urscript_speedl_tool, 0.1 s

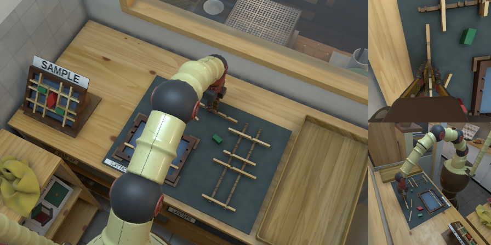R 85 1309 726, 0 100 0, -51 0 -86, 7. Camera 1352, -1 89 45, 100 2 0

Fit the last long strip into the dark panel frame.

speedl(in_tool([-0.028, 0.061, -0.139, 0.04, -0.02, 0.00]), a=5)
rq_move(255)
